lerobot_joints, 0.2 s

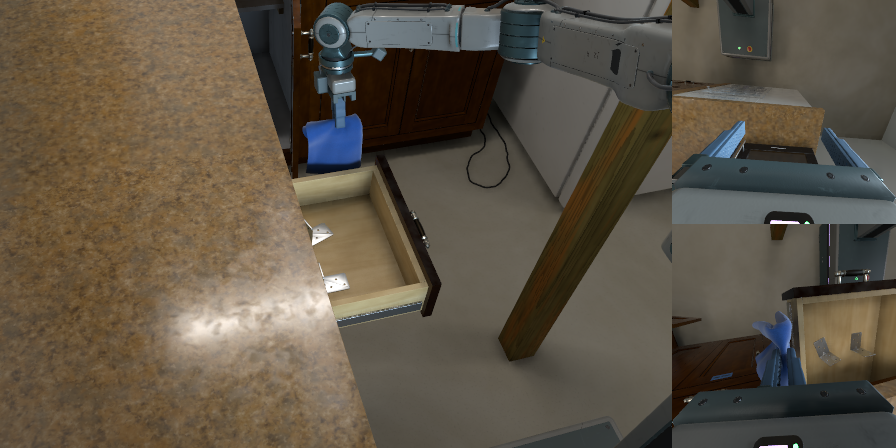R joints 2 64 55 76 -85 -33, 376 -766 178, -4 21 -98, 1 98 21, 9. L joints -18 144 122 131 -48 25, 450 376 524, 0 0 -100, 0 100 0, 110. Torso joints 893. Camera 722 227 1143, -21 -59 -78, -96 27 6
{"right_j1.pos": 2.0, "right_j2.pos": 63.7, "right_j3.pos": 54.8, "right_j4.pos": 76.2, "right_j5.pos": -85.3, "right_j6.pos": -32.9, "right_grip.pos": 8, "left_j1.pos": -17.7, "left_j2.pos": 144.1, "left_j3.pos": 122.1, "left_j4.pos": 131.4, "left_j5.pos": -48.1, "left_j6.pos": 24.7, "left_grip.pos": 100, "t1.pos": 893.4}

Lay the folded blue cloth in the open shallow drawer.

{"right_j1.pos": 8.6, "right_j2.pos": 58.9, "right_j3.pos": 44.9, "right_j4.pos": 78.9, "right_j5.pos": -91.5, "right_j6.pos": -40.3, "right_grip.pos": 4, "left_j1.pos": -17.7, "left_j2.pos": 144.0, "left_j3.pos": 122.0, "left_j4.pos": 131.3, "left_j5.pos": -48.2, "left_j6.pos": 24.7, "left_grip.pos": 100, "t1.pos": 893.5}
